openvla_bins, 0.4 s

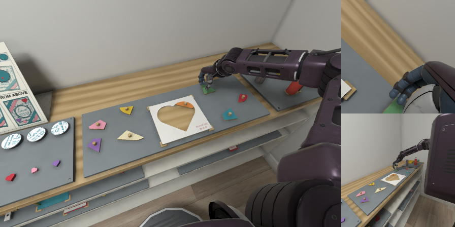R 148 -124 682, -1 61 79, -40 -73 56, 22, tips 13 22 105, 20 56 105, 5 56 105, -9 33 56, -18 33 50. Base. Head -22 52. Camera 526, 0 -61 -79

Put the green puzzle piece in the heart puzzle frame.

142 122 142 127 108 101 68 128 128 128 128 128 128 128 128 128 128 128 128 128 128 128 128 128 128 128 128
